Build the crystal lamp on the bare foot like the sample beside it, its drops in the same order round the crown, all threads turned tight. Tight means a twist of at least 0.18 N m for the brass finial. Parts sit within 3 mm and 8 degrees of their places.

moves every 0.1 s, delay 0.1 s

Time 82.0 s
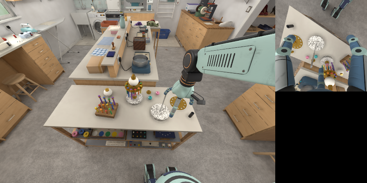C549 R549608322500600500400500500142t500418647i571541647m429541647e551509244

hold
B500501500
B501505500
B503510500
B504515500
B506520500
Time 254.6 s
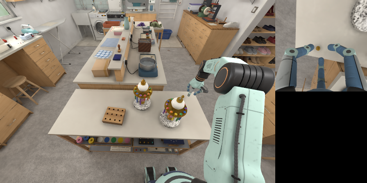C549 R607656381499600499403500526044t500469647i526515647m474515647e579560310

R502538528501493499500
R502535525501494500500
R502526518501495500500
R501518510
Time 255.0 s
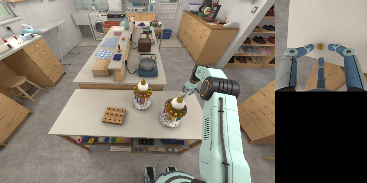C549 R608670392500600499402500517044t500469647i526515647m474515647e580577316

R500508504
hold
hold
R501500500500499500500
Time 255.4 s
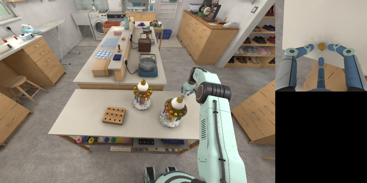C549 R608675394500600500401500515044t500469647i526515647m474515647e580583317

hold
hold
R499508500t500506500i495497500m505497500
R499515501
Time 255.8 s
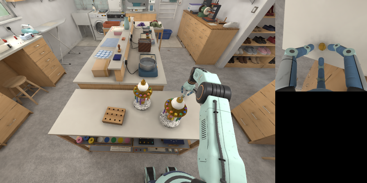C549 R608675394500600500401500514044t500469647i526515647m474515647e581584317

R499518501t500506500
R500516500t500506500i495497500m505497500
R500511500t500506500i495497500m505497500
R500504500t500506500i495497500m505497500
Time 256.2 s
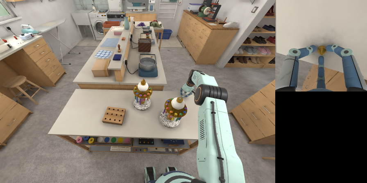C549 R608682395500600500401500514031t500477647i521512647m479512647e581589318

Rt500506500i495497500m505497500
Rt500506500i499500500m501499500
Rt500506497i492496496m508495496
R500501500t500511494i484491491m516491491
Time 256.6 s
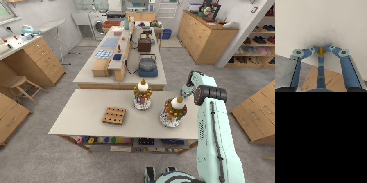C549 R608682395500600500401500514023t500482648i517510648m482510648e581589318

Rt500515491i478487486m522487486
R500498500i479488487
R500490500
R498480498500498500500m521489488
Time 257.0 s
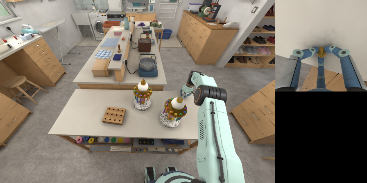C549 R607682395500600500401500514019t500484646i516509646m483509646e581589318

R493468492500492500500i480489488
R487460485500486500500
R483456481500483500500
R481454478499482500500
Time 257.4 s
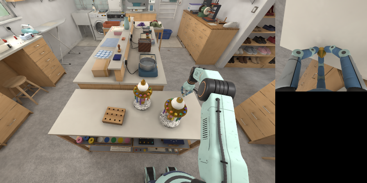C549 R604668390500600500400500500019t500484646i516509646m483509646e577568313

R481455477499482500500
R480455477499482500500
R479456477499482500500
R479455476499482500500
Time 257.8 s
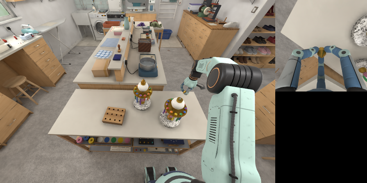C549 R596651381500600500403501476019t500484646i516509646m483509646e572551306

R479456476499482501500
R478457475499482501500t500514493m522490488
R477459474499482500500
R476459473500482500500
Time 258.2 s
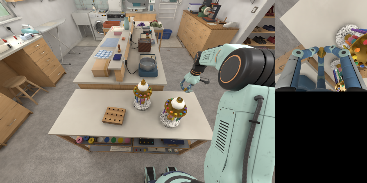C549 R587632371500600500413500451019t500484646i516509646m483510646e566535294

R474462471499482500500
R472465468499482500500
R470471466499482501500
R469476465499482501500
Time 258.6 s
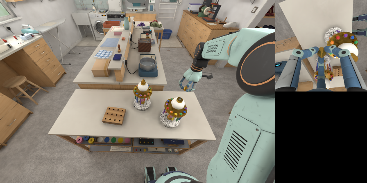C549 R576615358501600501429501429019t500484646i516509646m484510646e559522278

R469484464499483500500
R471492466499485500500
R477499475499488501500i479490488
R485502484499492501500
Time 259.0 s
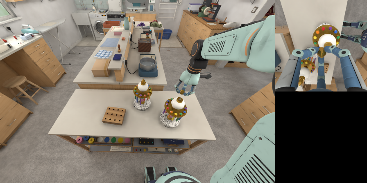C549 R563608342501600501449501414019t500484646i516509646m484510646e553514262

R494502493t500511494i482492490m519491489
R498501498t500509496i485494493m516493492
R500500500500500500500
hold
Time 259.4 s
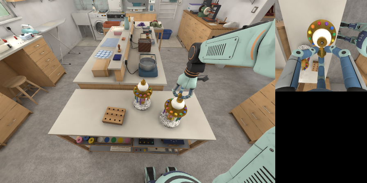C549 R559609338500600500456500410020t500484646i516509646m483510646e552512258

R501500500t500508496i485494493m515494493
R506503500499500501500i486495493m514494493
R510506500t500507497i487495494m513495494
R509509500t500506497
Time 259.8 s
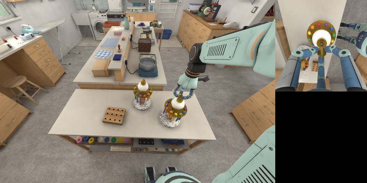C549 R561610338499600499456499410020t500484646i516510646m483510647e553512259

R505511500i488495494
R501510500
R500508500i488495495
R500506500t500505498
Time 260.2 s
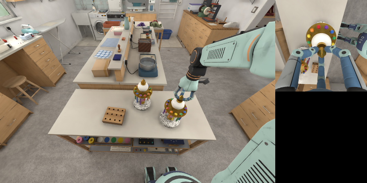C549 R563614338499600499456499410020t500484646i516510646m483510647e553513261

R500504500
R500503500500503500500t500506497i488495494
R500503500500506500500t500507497i486495494m514495494
R500502500500512500500t500508497i485494493m515494493
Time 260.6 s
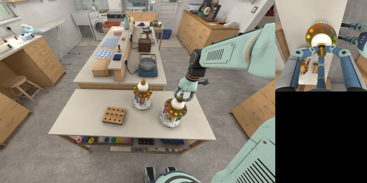C549 R563615338499600499452499412020t500484646i516509646m484510646e553513261

R500502500500520500500t500509496m516493492
R500502500500535500500
R500502500500549500500
R499502500500556500500i484495493m515493493
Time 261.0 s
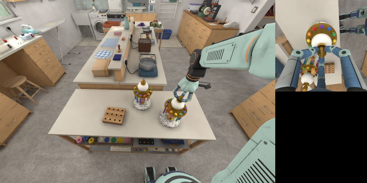C549 R563615338499600500422499437020t500484646i517509646m484511646e553513261

R499502500500558501500
R499502501500558501500
R499502501500557500500
R499502501500557500500
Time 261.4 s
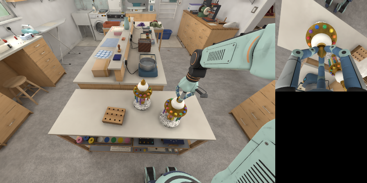C549 R563615338499600500404499527020t500484646i517509646m484510646e553513261

R499502502500557500500
R499502502500558500500
R499502502501558500500
R500502502501558500500
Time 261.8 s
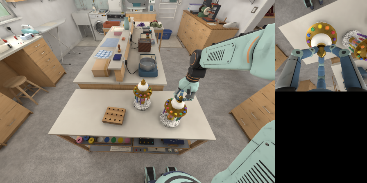C549 R563615337500600501447499585020t500483646i517509646m484510646e553513261

R500502502501558500500
R500502502500557500500
R500502502500557500500
R501502503500558500500
